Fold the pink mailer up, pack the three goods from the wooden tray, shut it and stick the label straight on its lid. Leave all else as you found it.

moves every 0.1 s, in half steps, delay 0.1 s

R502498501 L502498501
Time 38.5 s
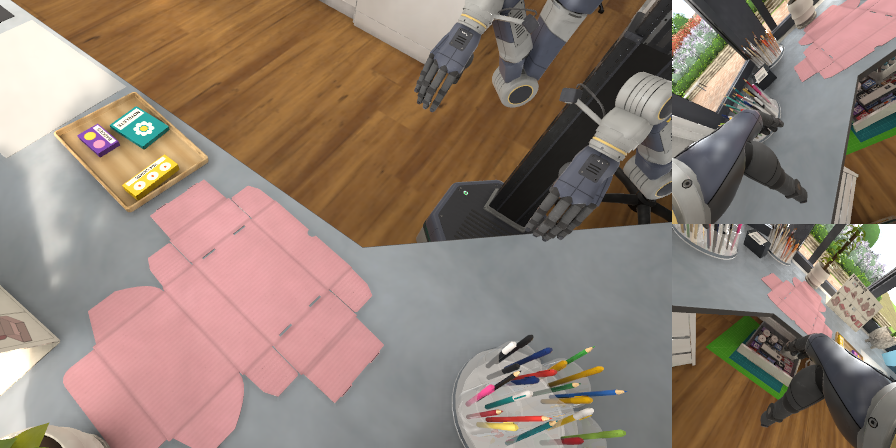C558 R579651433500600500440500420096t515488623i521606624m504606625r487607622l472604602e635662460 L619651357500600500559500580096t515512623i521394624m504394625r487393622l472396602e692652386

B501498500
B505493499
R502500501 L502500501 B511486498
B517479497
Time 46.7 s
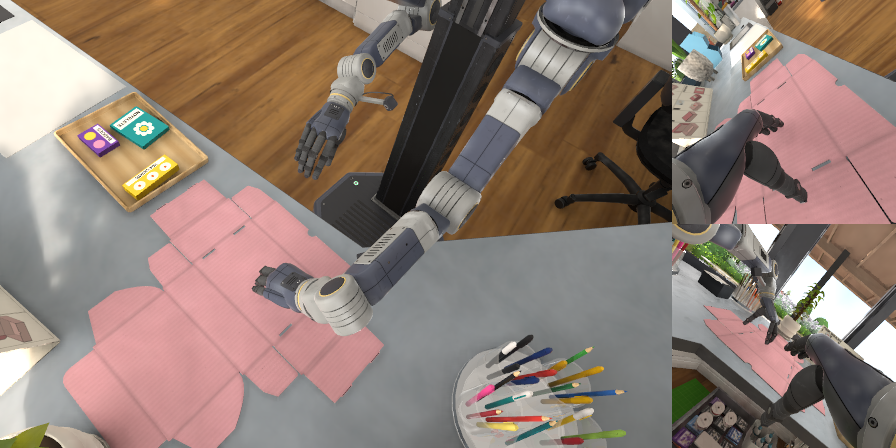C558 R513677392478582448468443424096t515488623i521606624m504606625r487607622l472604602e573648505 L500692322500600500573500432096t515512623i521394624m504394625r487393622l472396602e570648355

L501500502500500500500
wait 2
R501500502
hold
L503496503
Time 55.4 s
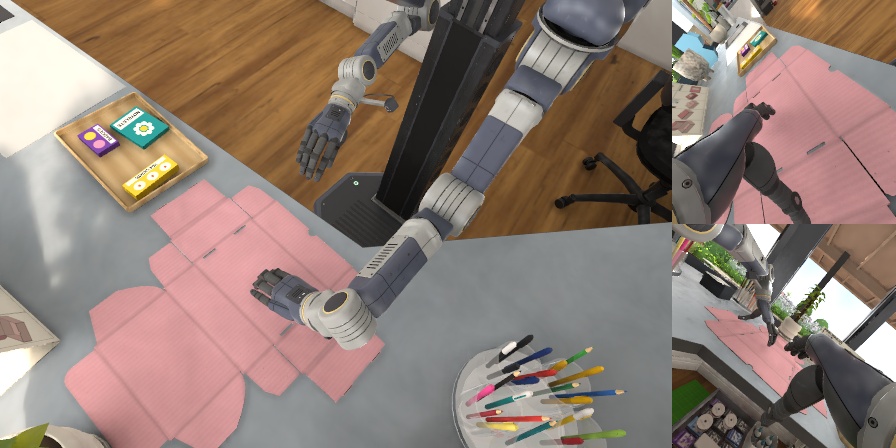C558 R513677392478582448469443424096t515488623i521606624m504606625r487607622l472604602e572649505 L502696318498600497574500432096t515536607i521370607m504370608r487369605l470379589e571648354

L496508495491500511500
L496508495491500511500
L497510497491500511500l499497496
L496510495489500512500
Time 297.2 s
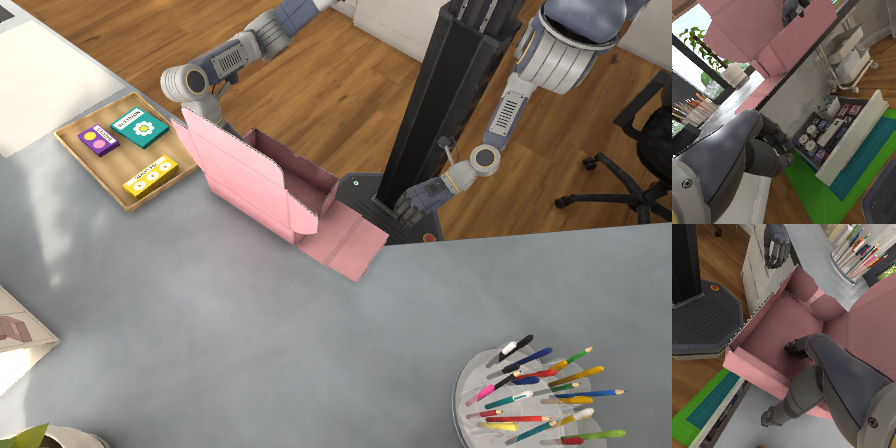C558 R466694401493599508583510446096t515488623i521606624m504606625r487607621l472604602e478656474 L568717390475596487584529545004t515462624i521444625m504443626r487443622l472441609e635633461

L501506502500498497500
L499500498
hold
hold
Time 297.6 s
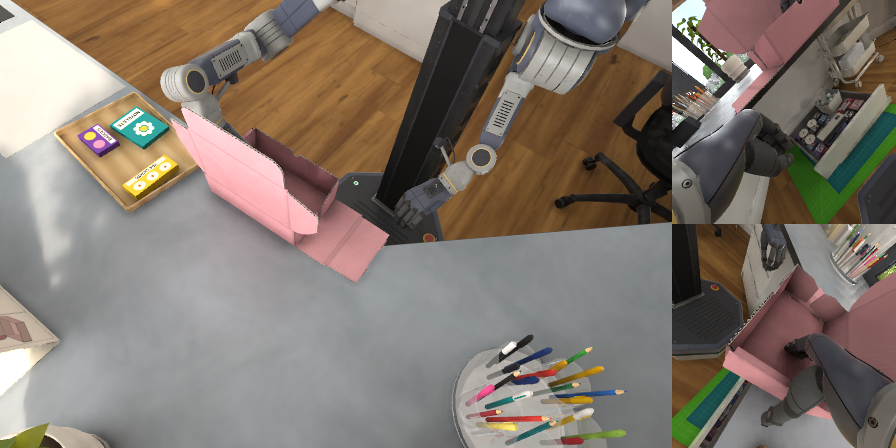C558 R465694401493599508583510446096t515488623i521606624m504606625r487607621l472604602e478656474 L568717389475596487585528545004t515462624i521444625m504443626r487443622l472441609e634633461

hold
Rm501495502
L499500498
Rm501495503 L497500497
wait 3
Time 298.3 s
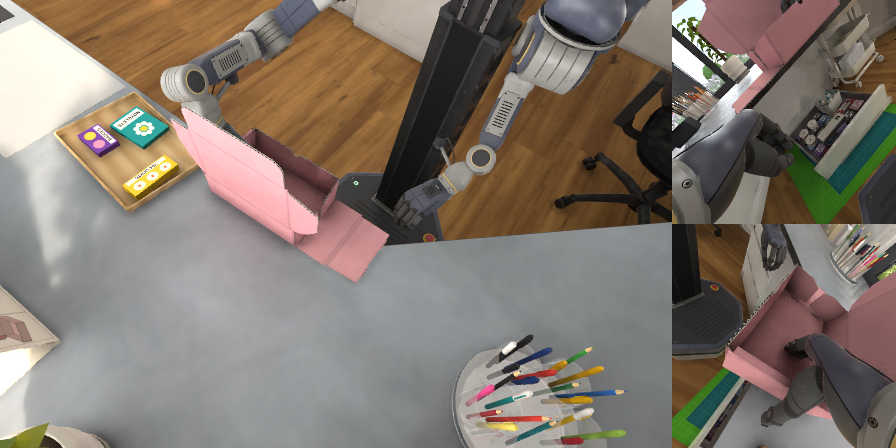C558 R465694401493599508583510445096t515488623i521606624m504606625r487607621l472604602e478656474 L568717389475596487585528545004t515462624i521444625m504443626r487443622l472441609e634633461

hold
Li500499500
Lt511496500i501487502m500496501
Lt535482492i503458500m500474506r499488503l499496501
Lt547465478i504432486m500441501r497465504l494483501
Lt537453463i504437477m500419482r496435492l486458493
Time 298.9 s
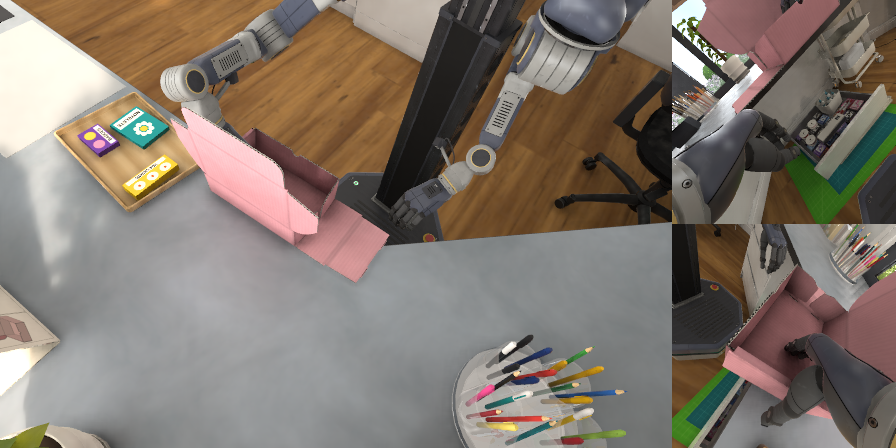C558 R465694401493599508583510445096t515488623i521606624m504606625r487607621l472604602e478656474 L568717389475596487585528545029t558439612i525389621m503400631r485419626l468430610e634633461

Lt508451457i503455473m501437475r496429475l488448481
Rm500495502 Lt497468470r498451474l494461481
Lt494484484i500490490m501489491l500479485
Lt493494496m500493493r500492492l501490491
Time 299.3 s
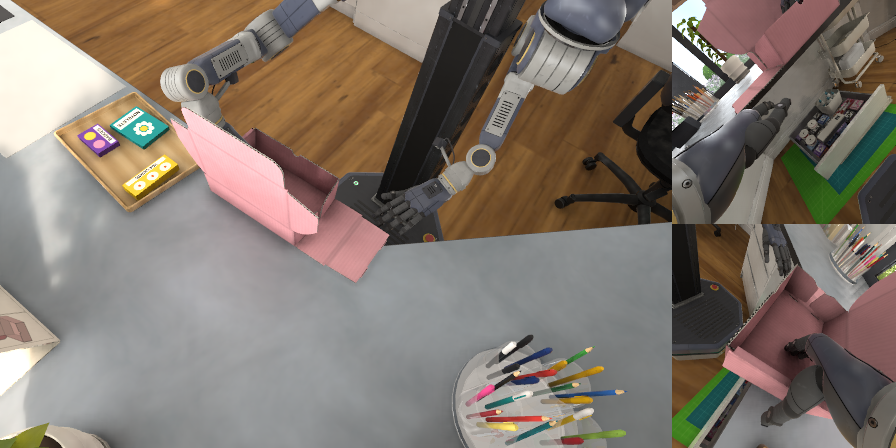C558 R465694401493599508583510446096t515488623i521606624m504606625r487607621l472604602e478656474 L568717389475596487585528545030t561399575i527358598m504351607r482358600l460381590e634633461

Lm500495495l501495494
hold
hold
Lt500499499l500501501
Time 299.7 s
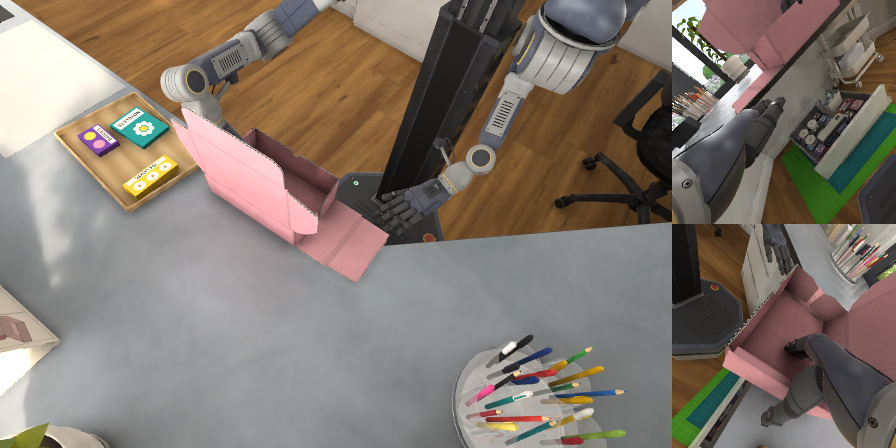C558 R465694401493599508583510446096t515488623i521606624m504606625r487607621l472604602e478656474 L568717389475596487585528545030t556397575i526357597m504347602r482355597l461379588e634633461

Ll499498497
hold
hold
Lt501500500
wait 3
Rm501496502 Lt498500501
hold
hold
Lt499499500
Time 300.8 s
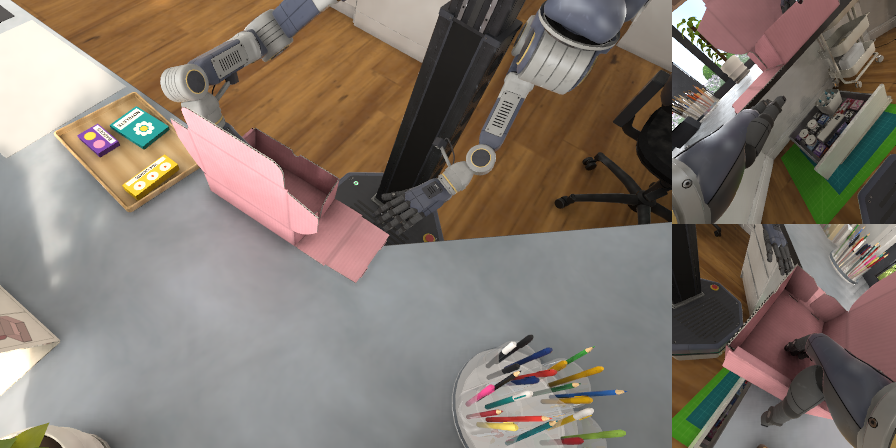C558 R465694401493599508583510446096t515488623i521606624m504607625r487607621l472604602e478656474 L568717389475596487585528545030t556397575i526357597m504347602r482355597l460380588e634633461

hold
hold
Lt501500500
Lt499499500
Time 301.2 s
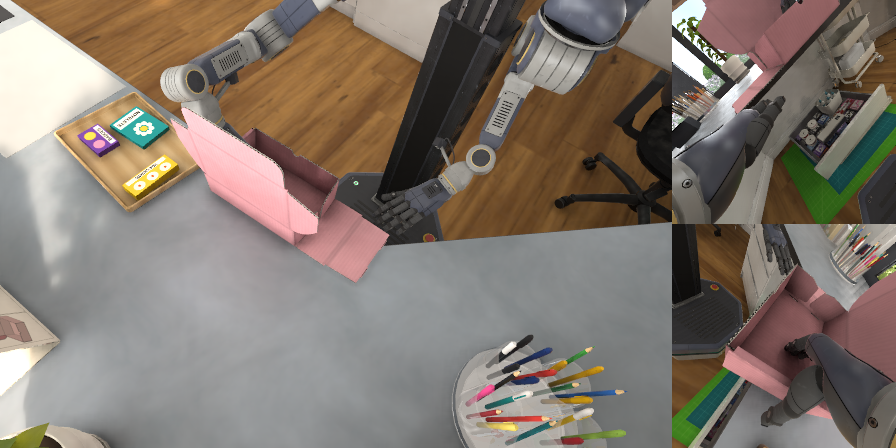C558 R465694401493599508583510445096t515488623i521606624m504607625r487607621l472604602e478656474 L568717389475596487585528545029t557396574i526357597m504347602r482355597l460380588e634633461

hold
Lt501500500
Rm500495503 Lt499500500
hold
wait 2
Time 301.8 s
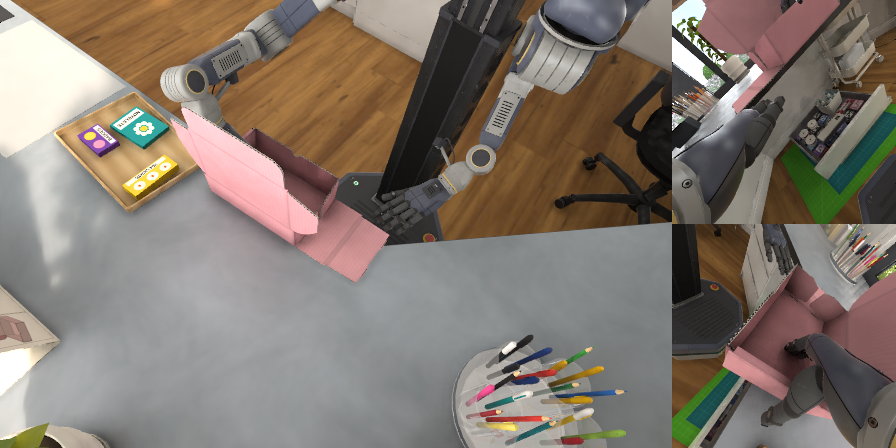C558 R465694401493599508583510445096t515488623i521606624m504607625r487607621l472604602e478656474 L568717389475596487585528545029t555396574i526357597m504347602r482355597l460379588e634633461

hold
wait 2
L482500486e502516490
L465500475e503532479
L458500470e497540476
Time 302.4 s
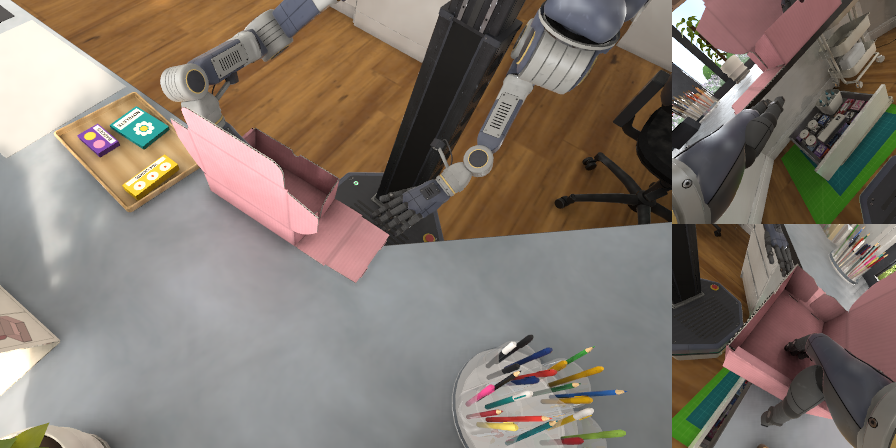C558 R465694401493599508583510445096t515488623i521606624m504607625r487607621l472604602e478656474 L564717387475596487585528545029t555396574i526357597m504347602r482355597l460379588e634637459

L461500471e488538481
L474494480
Rm501495502 L491486492
L502482493500504500500r500500499l500501501
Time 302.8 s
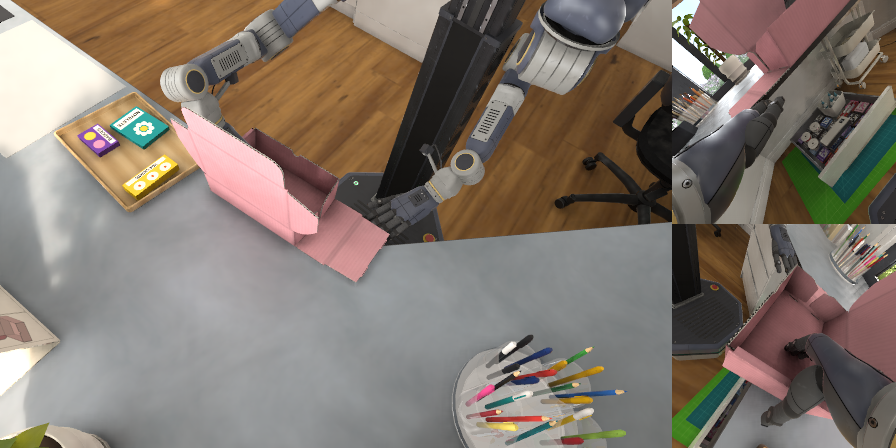C558 R465694401493599508583510446096t515488623i521606624m504607625r487607621l472604602e478656474 L559715382475596487585528545029t555396574i526357597m504347603r482355597l460379588e632642457

L507478486498508501500r500501500l500498497
L507474483500508503500m500499499
L507472483500510503500
L509470474498518504500r500499500
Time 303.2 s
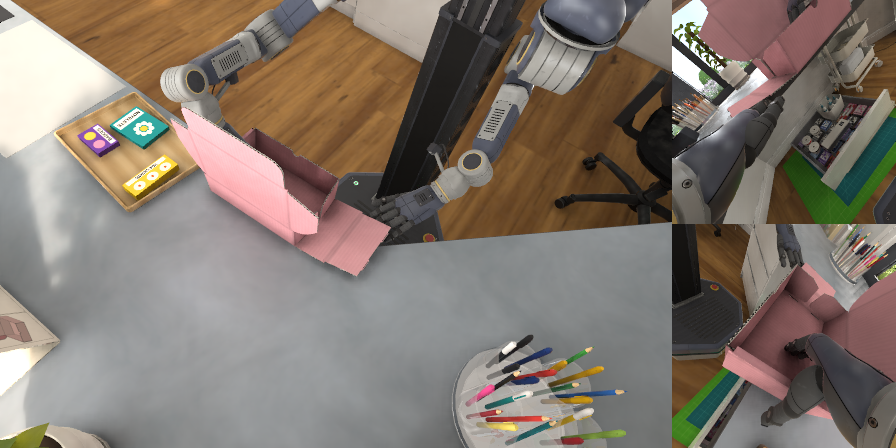C558 R465694401493599508583510445096t515488623i521606624m504606625r487607621l472604602e478656474 L560711379473596488587529539029t555396574i526357597m505347603r482356597l461380588e634643455

L511470464498528507500
L510468460498532507500
L507468459498530507500
Rm500495503 L498470467500528506500i500498498
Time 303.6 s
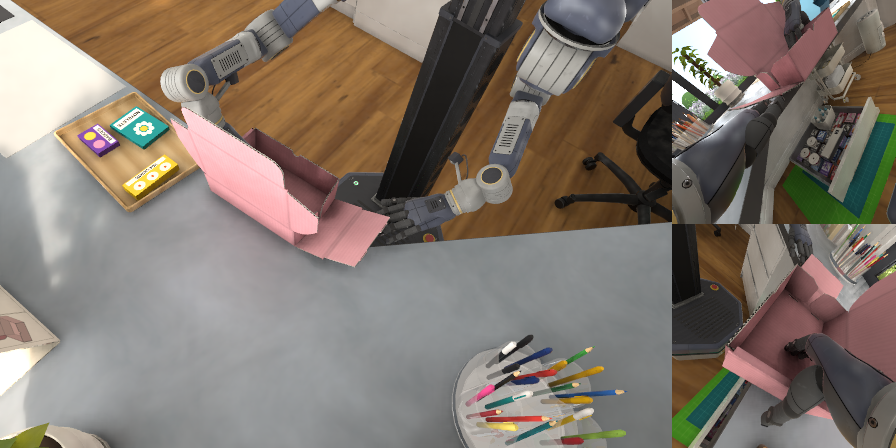C558 R465694401493599508583510445096t515488623i521606624m504606625r487607621l472604602e478656474 L563703371466594493592534518029t556396574i526358598m505346602r482355597l461379588e637653444

L492474475500524506500
L489476478500522506500i500498498
L490478480500524506500i500498497
L490478477501524507500
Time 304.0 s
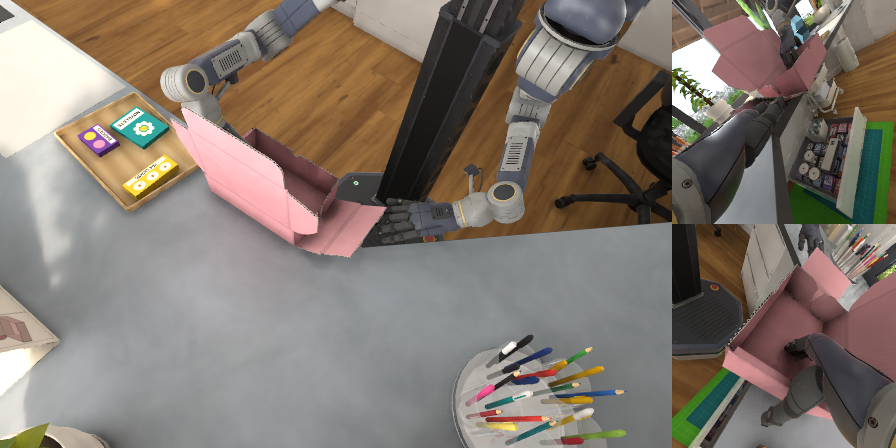C558 R465694401493599508583510446096t515488623i521606624m504606625r487607621l472604602e478656474 L560698366462592499592538500029t556396574i526357598m505346602r482355597l461379588e635662433

Rm500496502 L487478477501524507500
L477474480501526507500
L467470484501526507500
L464468486504526507500i501499499
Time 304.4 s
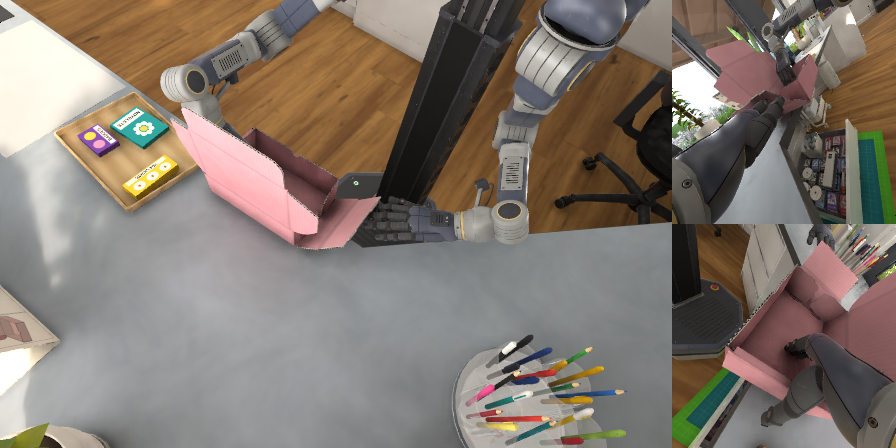C558 R465694401493599508583510446096t515488623i521606624m504606625r487607621l472604602e478656474 L556692362457590508588544483030t556396574i526356596m505347603r482355597l461379588e625670420

L464470486504526507500i501500500
L461474492502522506500i500501501
L459480499501520504500
L459480502501518504500m500498498
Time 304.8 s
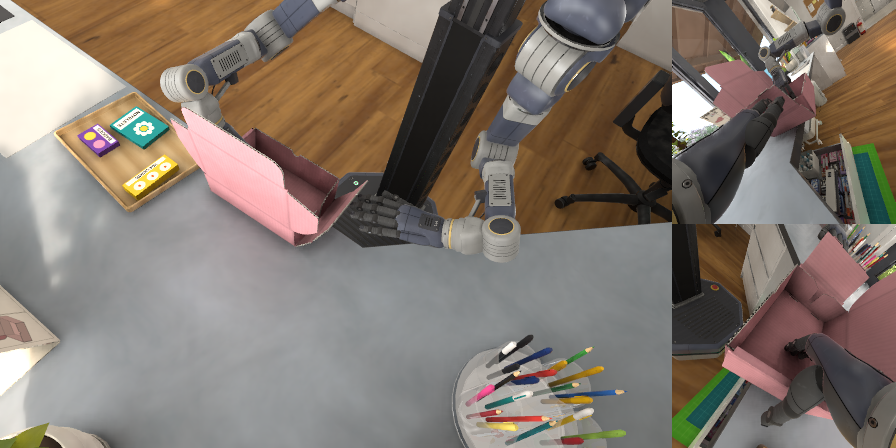C558 R465694401493599508583510446096t515488623i521606624m504606625r487607621l472604602e478656474 L547686361455588517582548468029t556396574i527357596m505348603r482355597l461379588e613674409

L459478502501516504500i500500501l500501501
L461484505503514503500m500498498l499498497
L462490512501512502500m499498497
L459492514500512503500
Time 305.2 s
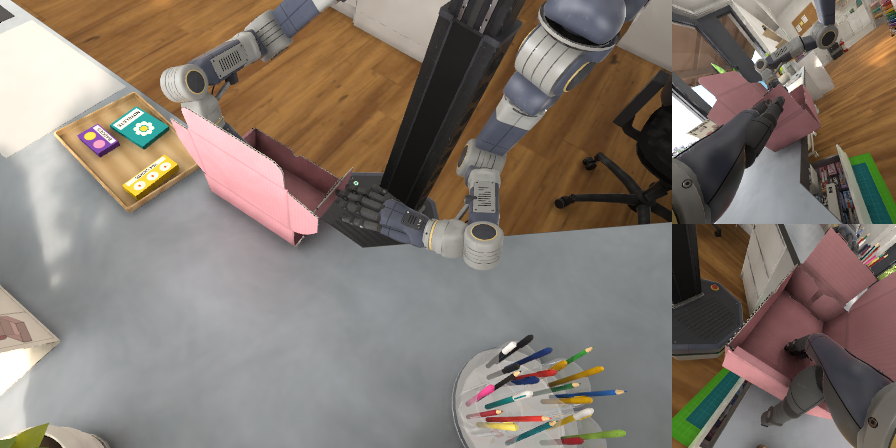C558 R465694401493599508583510446096t515488623i521606624m504606625r487607621l472604602e478656474 L539682362455586524576551460030t556396574i527356597m504346601r482355597l461380589e605675403

L462492515501510502500
L477494507501506502500m500499498
Lm500498496
hold
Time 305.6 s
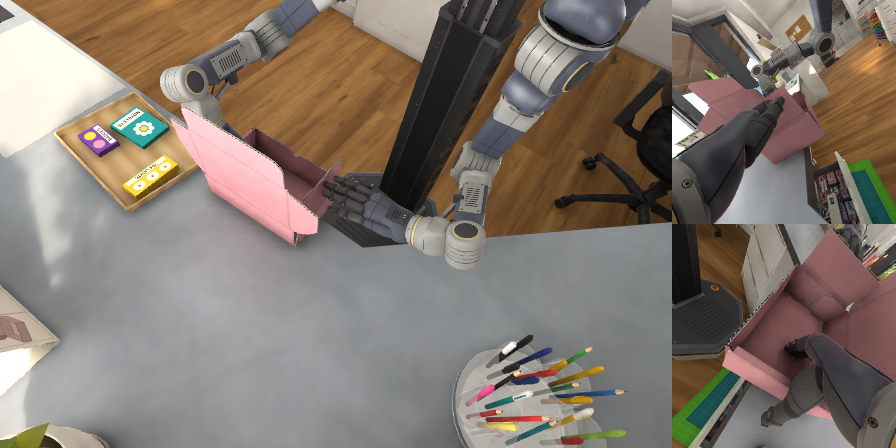C558 R465694401493599508583510446096t515488623i521606624m504606625r487607621l472604602e478656474 L533681364455585527573552456029t556396574i527356597m504348605r482355597l460379588e602675401

Lm500497495
Lm500497494
Lm500497494
Rm499496503 L500500503m500496493
Lm500495492l500498497
Lm501495490
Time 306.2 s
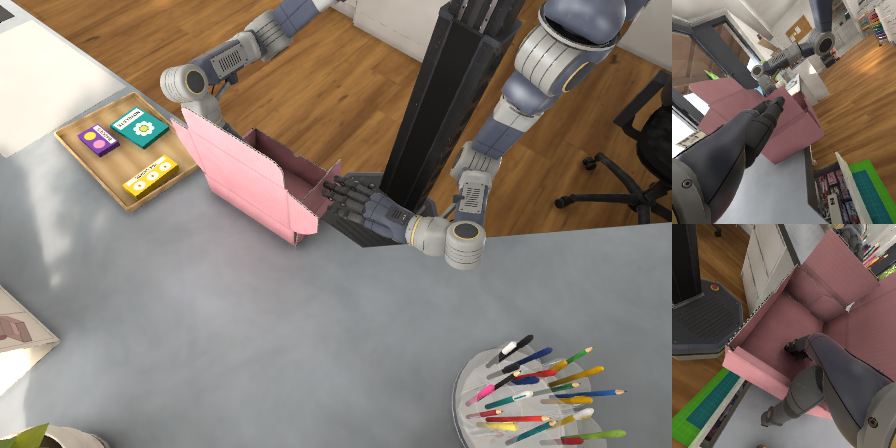C558 R465694401493599508583510446096t515488623i521606624m504606625r487607621l472604602e478656474 L533681364455585527573552456029t556396574i527356597m504348604r482355597l460379588e603675401

Lm501494490
Lm501495490
Lm500497493
Rm499497502 Lm500499497
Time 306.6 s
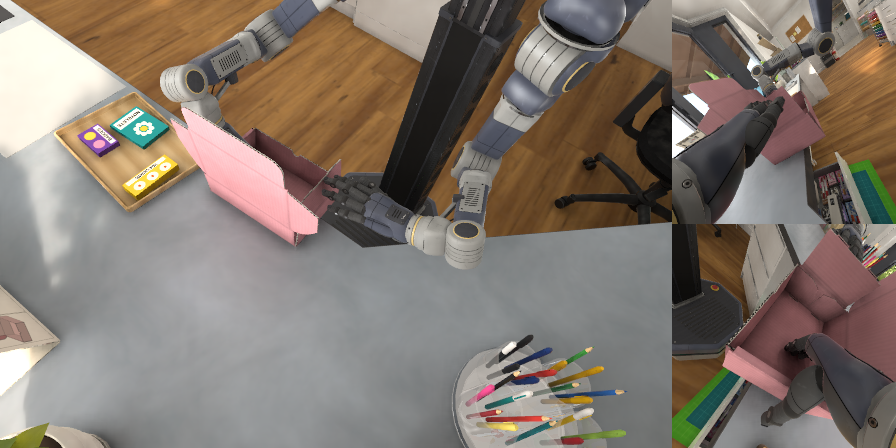C558 R465694401494599508583510446096t515488623i521606624m504606625r487607621l472604602e478656474 L533681365455585527573552456033t556396574i527356597m505341592r482355597l461379588e603675401

Lm500501500
L500500500m500501502
Lm500501503
Lm500502504
Lm499502505
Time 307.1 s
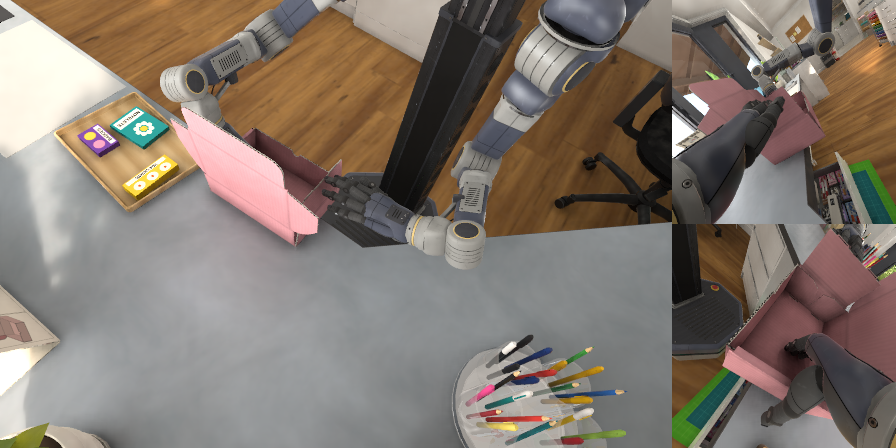C558 R465694401494599508583510446096t515488623i521606624m504606625r487607621l472604602e478656474 L533681364455585527573552456032t556396574i527356597m505342593r482355597l461379588e603675401

Rm500497502 Lm499503505
hold
Lm500502503
Lm500503504
Lm500503505
hold
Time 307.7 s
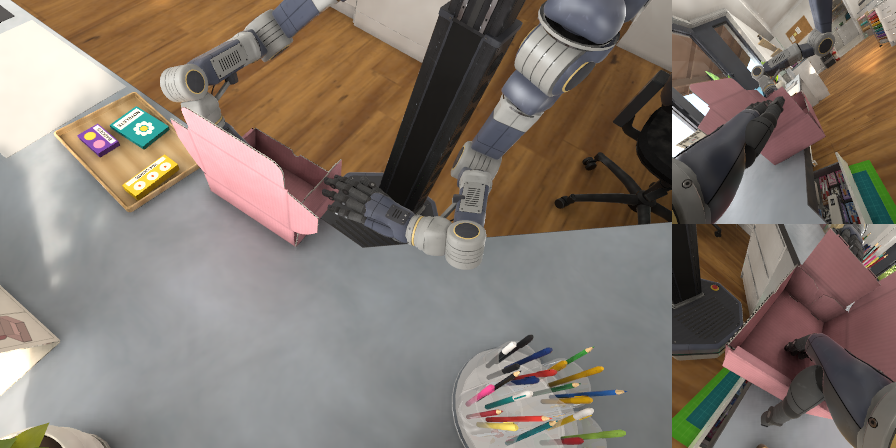C558 R465694401493599508583510446096t515488623i521606624m504607625r487607621l472604602e478656474 L533681364455585527573552456031t556396574i527356597m504343597r482355597l461379588e603675401

hold
Lm500505506
Lm500506507
Lm500506508
Lm500507508
Lm500507508
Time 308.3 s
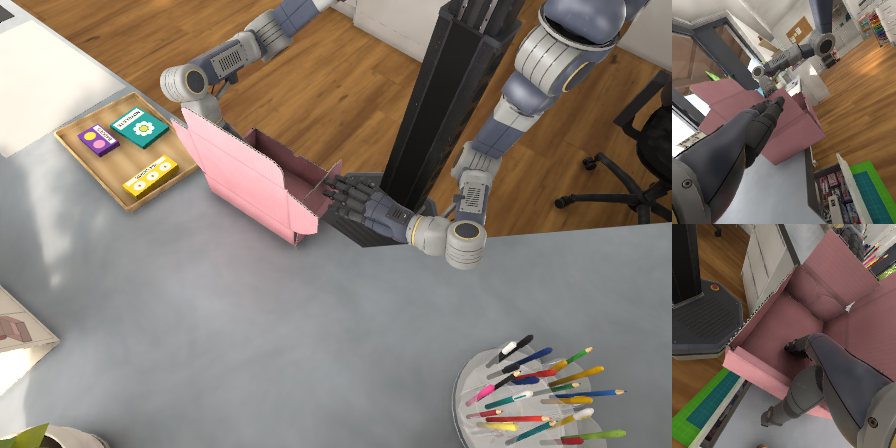C558 R465694401493599508583510446096t515488623i521606624m504607625r487607621l472604602e478656474 L533681364454585527573553456031t556396574i527356597m504344599r482355597l461379588e603675401

Lm500508509
Lm500507508l500501501
Lm500508508l499498497
hold
Lm501508509
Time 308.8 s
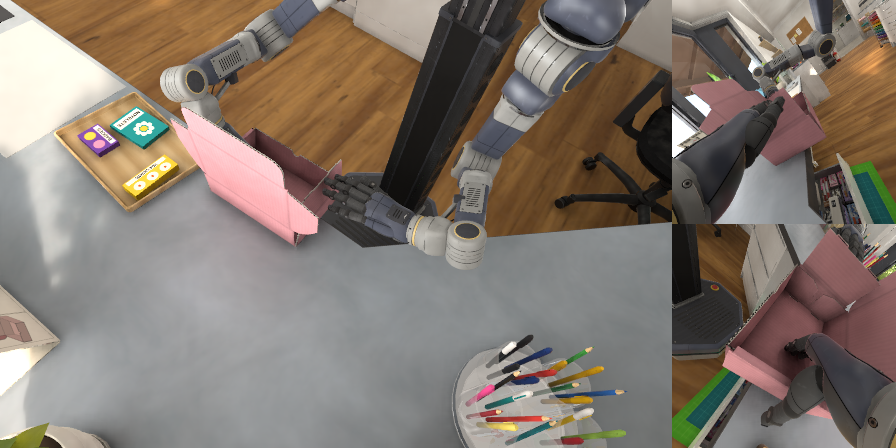C558 R465694401493599508583510446096t515488623i521606624m504607625r487607621l472604602e478656474 L533681364454585527572553456031t556396574i527356597m504345600r482355597l460380589e603675401

Lm501508510
Rm499496502 Lm501509510
Ll500498497
Lm500511511
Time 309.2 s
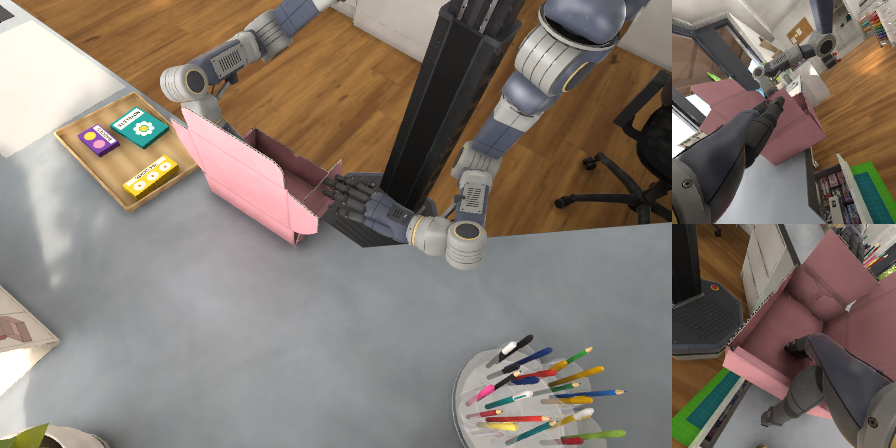C558 R465694401493599508583510446096t515488623i521606624m504606625r487607621l472604602e478656474 L533681364454585527572553456030t556396574i527356597m504345601r482355597l461379588e603675401

Lm500509509
hold
Lm500509509
hold
Rm500497502
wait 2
Lm501510510
hold
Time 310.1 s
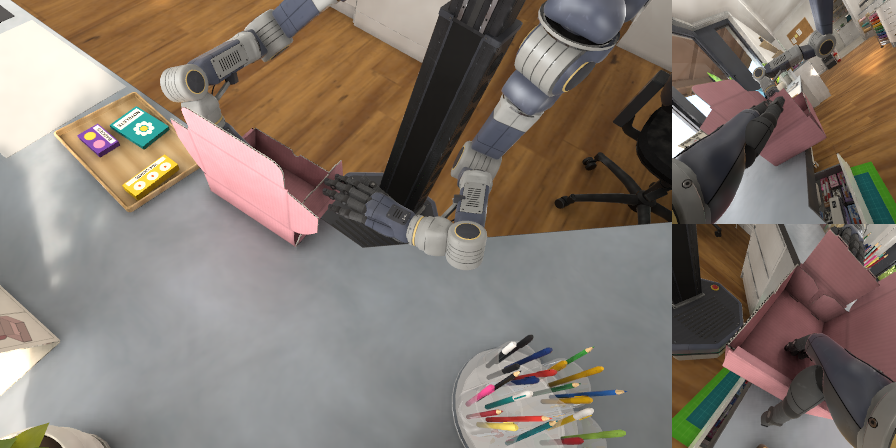C558 R465694401493599508583510446096t515488623i521606624m504607625r487607621l472604602e478656474 L533681364454584527572554456030t556396574i527356597m504346601r482355597l461380588e603675401

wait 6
Lm500510510
Rm500496502
hold
Lt502501501i500501501m500501501l499497497
Lt517516510i498508509m500506506r500502502
Rm500496503 Lt522544528i497517516m500517514r502510510l501501501
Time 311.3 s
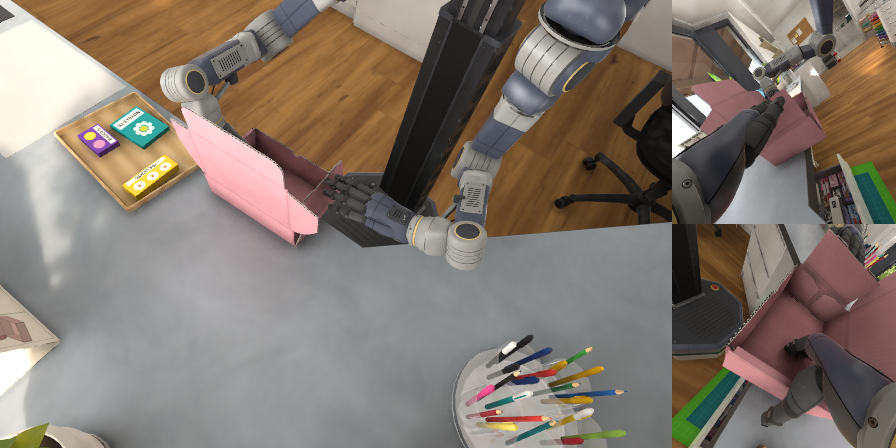C558 R465694401493599508583510446096t515488623i521606624m504606625r487607621l472604602e478656474 L533681364454585527573553456036t566404579i526361602m504345600r482356599l460377586e603675401

Lt503573543i495531523m500531521r503517515l505508508
Lt462589541i496524516m500544524r505532520l508511511
Lt442575523i498516509m500540520l509512511
R498520504 Lt457543506i499510504m500527509l506508507
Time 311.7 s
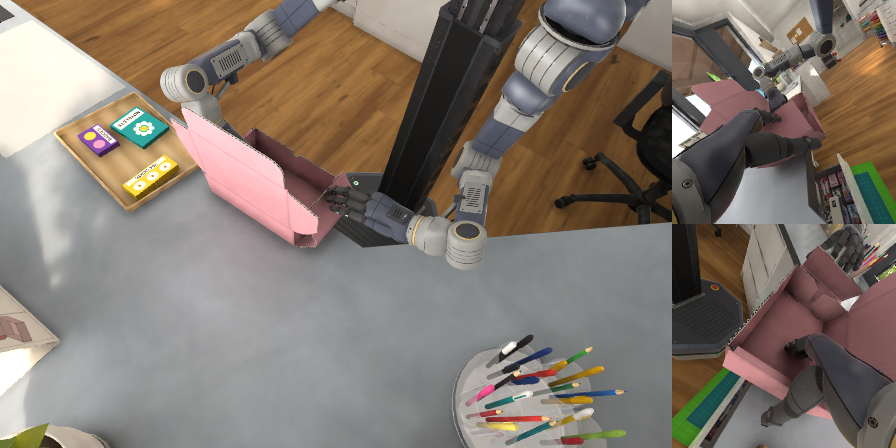C558 R465694401493599508583510446096t515488623i521606624m504607625r487607621l472604602e478656474 L533681364454585527573553456093t541492626i522388622m504380622r487385619l468388596e603675401

Lt480521497m500519504r500508502l503504503
Lt490508497m500515502r500504501l502505503
Lm500512502
hold
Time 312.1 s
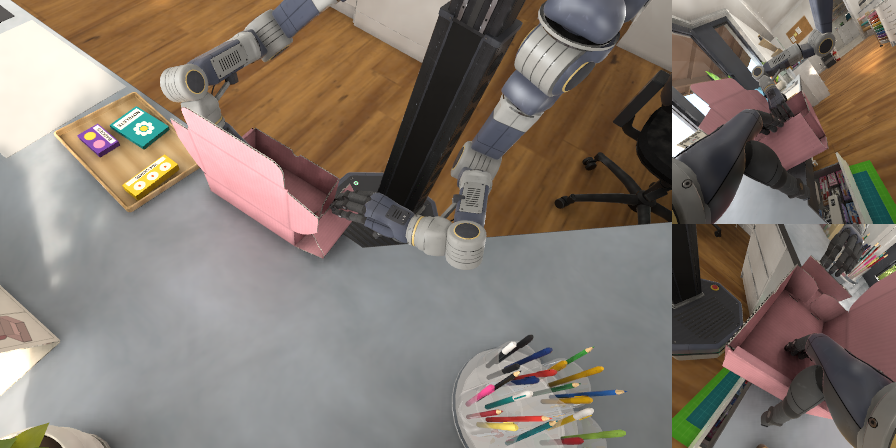C558 R465694401493599508583510446096t515488623i521606624m504607625r487607621l472604602e478656474 L533681364455585527573553456096t517512623i521395624m503397625r487393621l472398603e603675401

Lt498501500m501505501
hold
Lm501501500
Lm501500500
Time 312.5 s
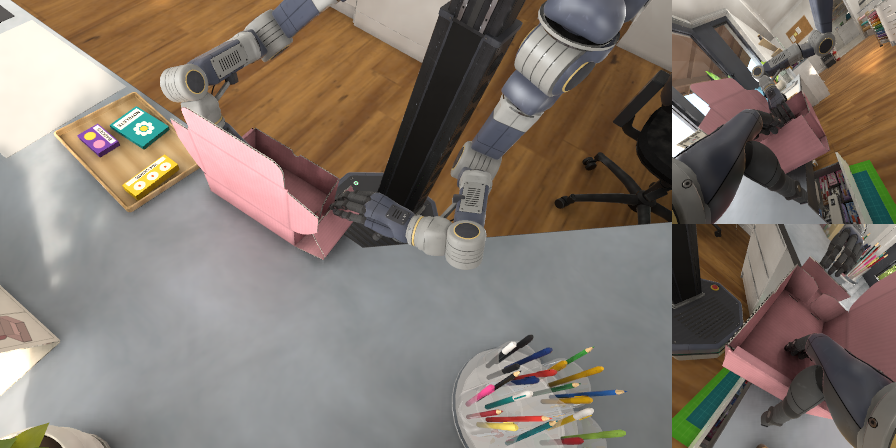C558 R465694401493599508583510446096t515488623i521606624m504607625r487607621l472604602e478656474 L533681364455585527573552456096t515513623i521395624m504399626r487393621l473399604e603675401

Lm501499500
Lm501499500
L500502500499500498500m501499500
Lm501499500
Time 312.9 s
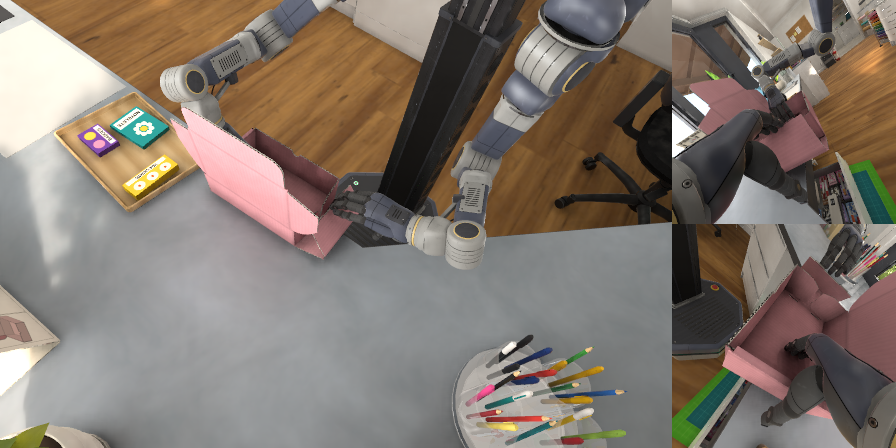C558 R465694401493599508583510446096t515488623i521606624m504607625r487607621l472604602e478656474 L533681364455585526573552456096t515513623i521394624m504396625r487393621l473399604e603675401

Lm501499500
hold
hold
Rm499496502 Lm500501501
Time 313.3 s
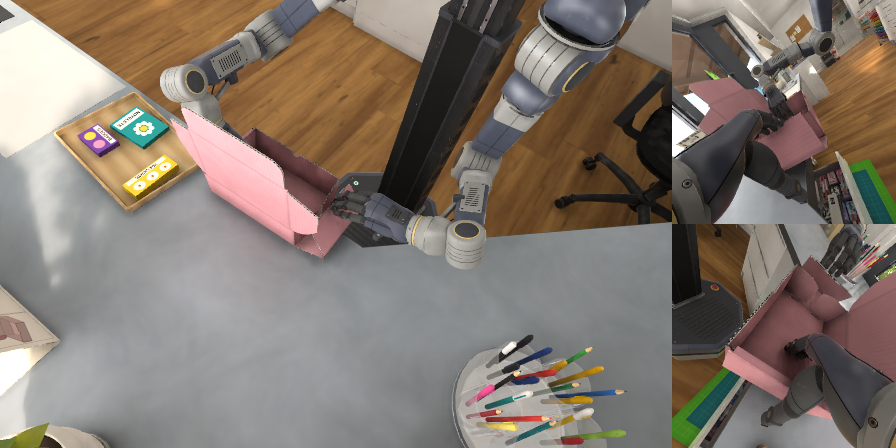C558 R465694401493599508583510446096t515488623i521606624m504607625r487607621l472604602e478656474 L533681364455585526573552456096t515513623i521394624m504393625r487393621l473399604e603675401

hold
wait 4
Lm500503500
hold
hold
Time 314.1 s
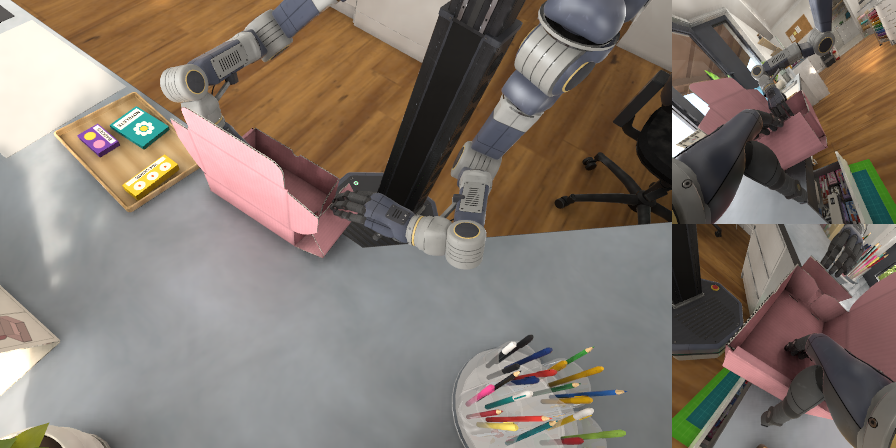C558 R465694401493599508583510446096t515488623i521606624m504606625r487607621l472604602e478656474 L533681364455585526573552456096t515513623i521394624m504393625r487393621l473399604e603675401

Lm500503501
hold
Rm500496503
hold
hold
Lm500503500
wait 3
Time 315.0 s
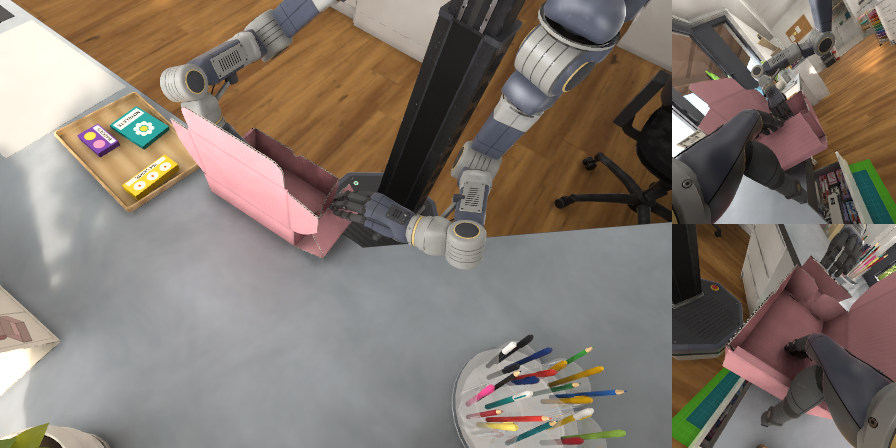C558 R465694401493599508583510446096t515488623i521606624m504606625r487607621l472604602e478656474 L533681364455585526573552456096t515513623i521394624m504394625r487393621l473399604e603675401

Lm500503501
hold
Rm499496502
hold
hold
hold
Lm500502500
hold
hold
Lm500502501
Rm500497502
Lm500502501
hold
hold
Lm500502500
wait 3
L502488487500502500500t500495501i500510501m500501500r500506500l499505503
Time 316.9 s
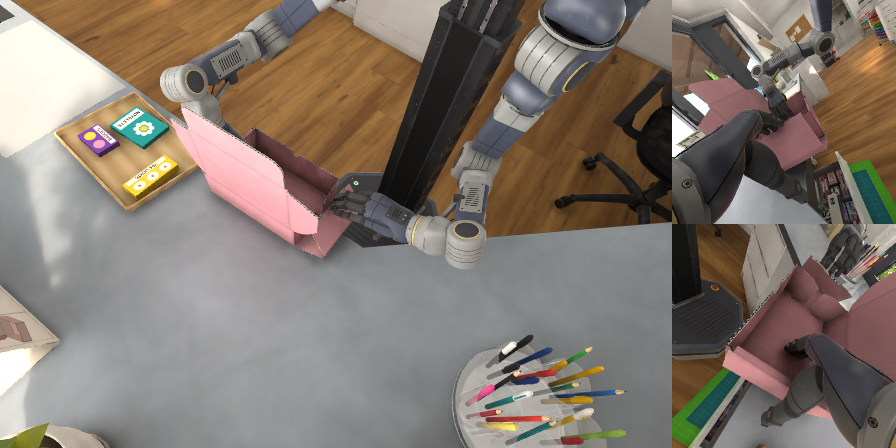C558 R465694401493599508583510446096t515488623i521606624m504607625r487607621l472604602e478656474 L534681364455585526573552456096t515512623i521395624m504394625r487393621l473399604e603675401

L504476475501504502500t500488501i500517501r500512500l500511505
L513474470503504503500t500488501i500515501m499500500r500512500l500511505
L525476470504504505500t500487500i500513500r500512500l500511502
Rm499496502 L529486472505504506500t500487500i500507500r500512500l500506501
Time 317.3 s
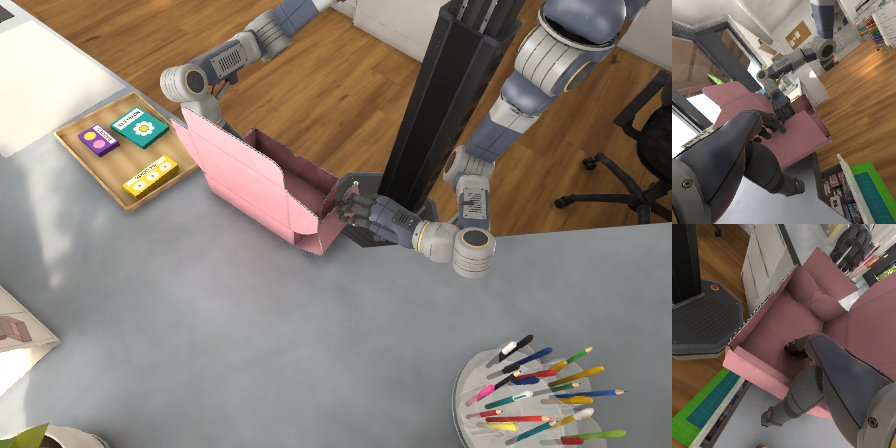C558 R465694401493599508583510446096t515488623i521606624m504607625r487607621l472604602e478656474 L537676358454584529570555455081t515499624i521413625m504394625r487407621l473412609e596674395

L524496476505504506500t500487500i500505500r500512500l500504500e500498476
L517504483504504505500t500494500i500505500m501500500r500505500l500503500
L511510488503502503500t500496500r500505500e512500489
L505508496t500497500i500502500m500502500r500495500l500494499
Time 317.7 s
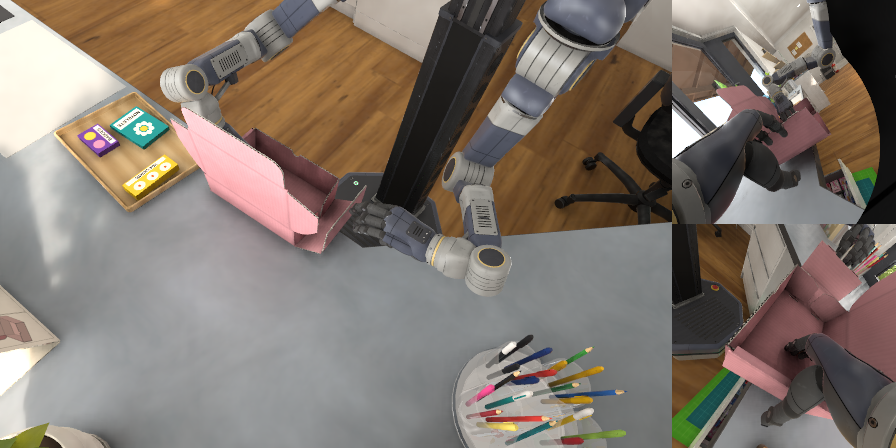C558 R465694401493599508583510446096t515488623i521606624m504606625r487607621l472604602e478656474 L541676354451581533567559455066t515488624i521420625m504394625r488417621l473418609e596674391

Lt501487499i500506500m500506501r500495500l500493500
Lt500499500i500501500m500508500r500503500l500502500
Lm500512500r500505500l500506500
Lm500511499r500505500l500504500
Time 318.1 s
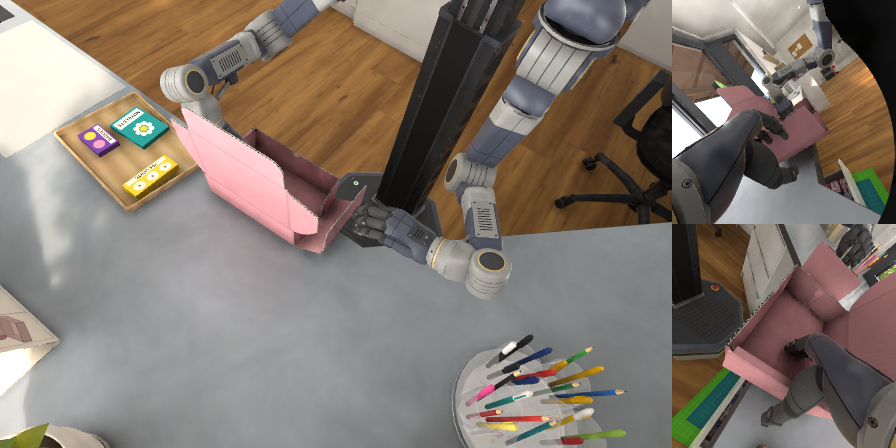C558 R465694401493599508583510446096t515488623i521606624m504606625r487607621l472604602e478656474 L541677354451581533567559455056t515483624i521422625m504403625r488418622l473417610e597674391

Li500499500m500512500r500502500l500501500
Lm500512500l500501500
Lt500495500i500502500m500501500
Lt501482497i500508499m500501499
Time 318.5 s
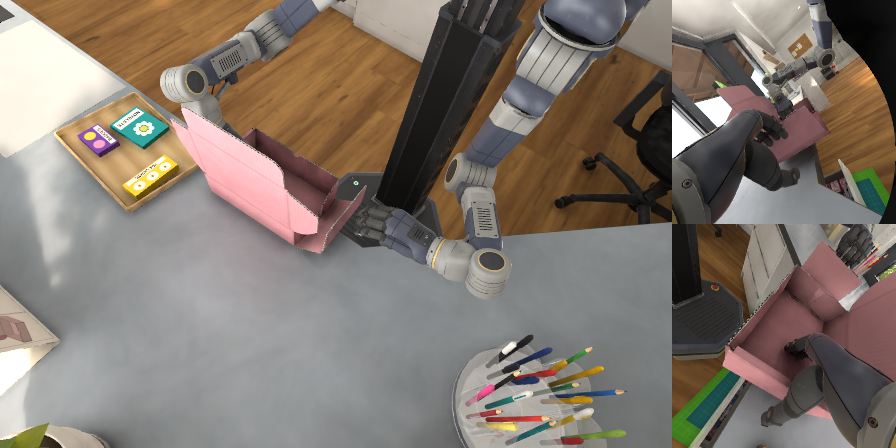C558 R465694401493599508583510446096t515488623i521606624m504606625r487607621l472604602e478656474 L541677354451581533567559455051t515485624i521422625m504416625r488420622l473418609e597674392

Lt500501500i500499500m500505500
hold
hold
Lm500501500
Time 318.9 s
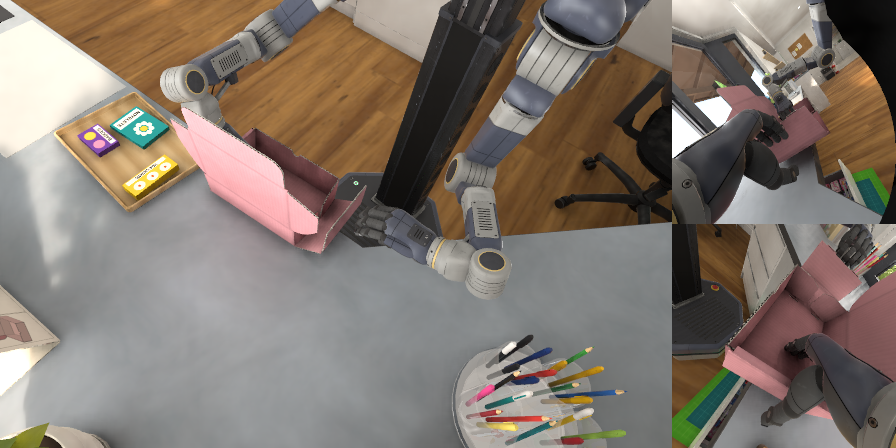C558 R465694401493599508583510446096t515488623i521606624m504606625r487607621l472604602e478656474 L541677354451581533567559455050t515486624i521421625m504421625r488420622l473418609e597674392

hold
hold
hold
hold
hold
Rm500497503
hold
hold
hold
hold
Rm499496502
hold
hold
hold
hold
hold
hold
hold
hold
hold
hold
hold
hold
hold
Rm499497502
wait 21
L488498508501500502500
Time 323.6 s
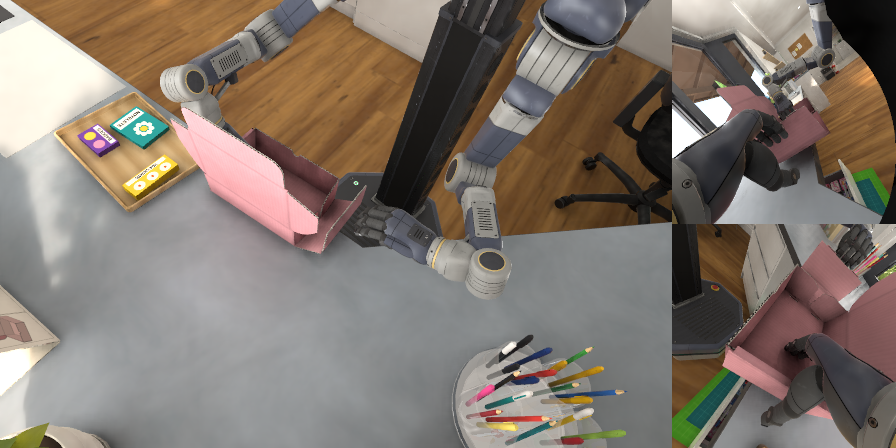C558 R465694401493599508583510446096t515488623i521606624m504607625r487607621l472604602e478656474 L541677354451581533567559455050t515486624i521421625m504420625r488420622l473418609e597674392

L478498517
L474498522500500503500
Rm500497502 L473498524
L473496521
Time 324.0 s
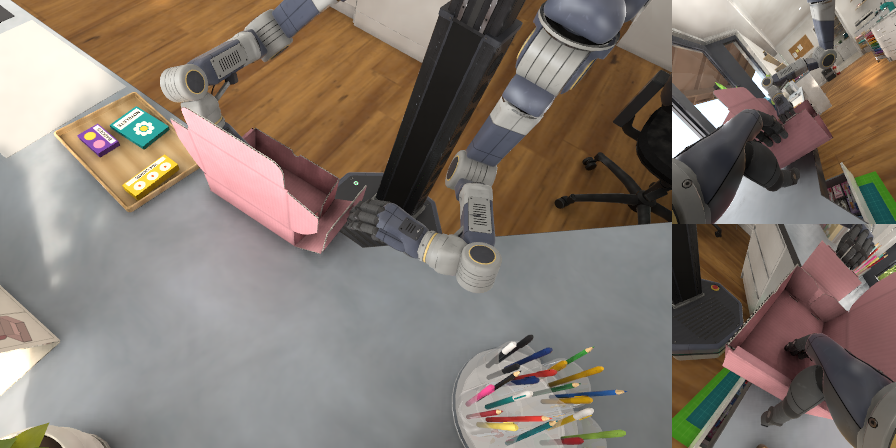C558 R465694401493599508583510446096t515488623i521606624m504607625r487607621l472604602e478656474 L535676359450580534566560455050t515486624i521421625m504420625r488420622l473418609e598674394

L475492517497500497500
L476492515
L476492515497500497500
L479492516497500497500
